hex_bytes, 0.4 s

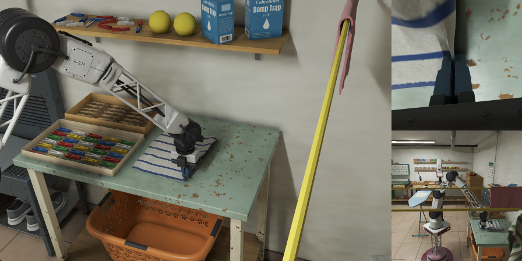R -73 950 1193, 0 100 0, 93 0 -36, 2. Camera 1830, -2 54 84, 100 4 0

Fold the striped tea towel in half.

7F98F0810800800800FFF
